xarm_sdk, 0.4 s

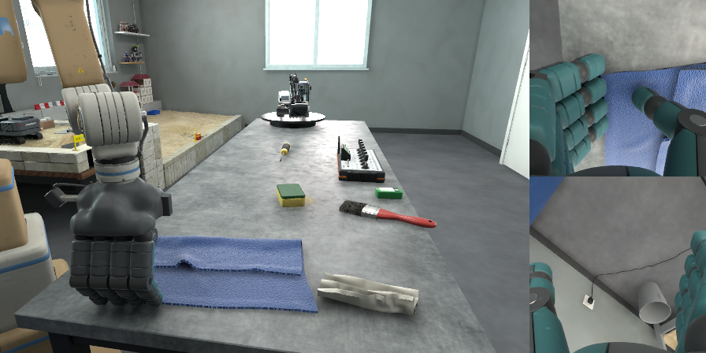R 662 -243 178, 0 0 -100, 0 100 0, 156, tips 0 -96 181, 43 93 184, 14 93 184, -14 93 184, -43 93 184. L 491 238 28, 0 -1 -100, -79 61 -1, 30, tips 0 31 180, 43 -25 183, 14 -25 183, -14 -25 183, -43 -25 183. Camera 1003 144 368, -78 54 -32, 57 82 0
right.set_servo_cartesian([661.6, -242.6, 177.5, -179.9, -0.2, -180.0])
right.set_gripper_position(850)
right.move_thumb(0.0, -95.8, 180.6)
right.move_index(42.7, 92.9, 183.7)
right.move_middle(14.2, 92.9, 183.7)
right.move_ring(-14.2, 92.9, 183.7)
right.move_little(-42.7, 92.9, 183.7)
left.set_servo_cartesian([491.1, 238.2, 27.8, -179.7, -0.3, -127.9])
left.set_gripper_position(162)
left.move_thumb(0.0, 30.9, 179.6)
left.move_index(42.7, -24.6, 183.3)
left.move_middle(14.2, -24.6, 183.3)
left.move_ring(-14.2, -24.6, 183.3)
left.move_little(-42.7, -24.6, 183.3)

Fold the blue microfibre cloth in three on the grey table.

right.set_servo_cartesian([661.6, -242.6, 177.8, -179.9, -0.1, -180.0])
left.set_servo_cartesian([486.9, 240.3, 23.5, -179.0, -0.3, -128.0])
left.set_gripper_position(97)
left.move_thumb(0.0, 25.7, 179.7)
left.move_index(42.7, -16.8, 183.3)
left.move_middle(14.2, -16.8, 183.3)
left.move_ring(-14.2, -16.8, 183.3)
left.move_little(-42.7, -16.8, 183.3)
